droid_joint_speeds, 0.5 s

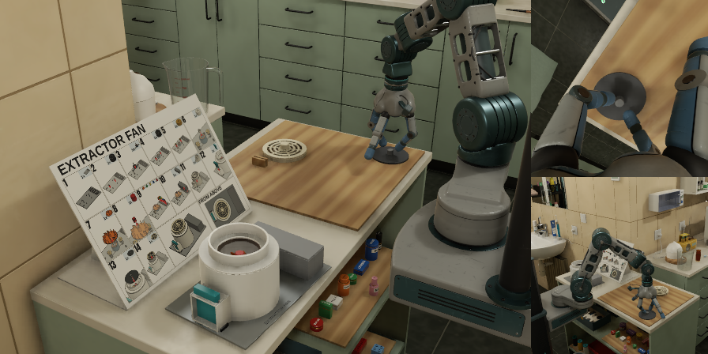R joints 81 -44 20 115 0 45 -31, 367 -377 46, 0 0 -100, 99 -11 0, 25, tips 0 -23 157, 123 0 139, 0 21 156, -123 0 139. Torso joints 520. Base. Camera -161 1140 797, 46 -75 -47, -86 -51 -1

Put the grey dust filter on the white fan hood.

[0.00, 0.00, 0.02, 0.01, 0.00, -0.03, 0.00, 0.82, 0.000, -0.002, 0.003, 0.000, 0.000, 0.000, 0.000, 0.003, 0.003, -0.003, 0.000, -0.001, 0.000, 0.000, 0.000, 0.000]
